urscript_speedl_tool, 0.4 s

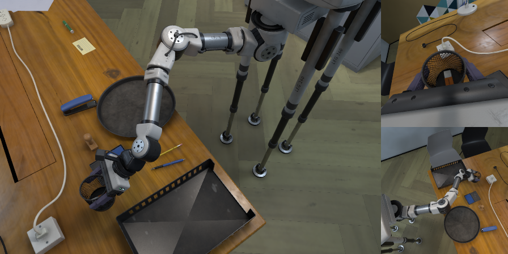R -302 762 274, -77 51 -38, -40 6 91, 79. Camera 934, -1 83 55, 100 1 0

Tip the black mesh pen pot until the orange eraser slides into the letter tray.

speedl(in_tool([-0.028, -0.135, -0.140, -0.12, 0.06, 0.67]), a=5)
rq_move(94)
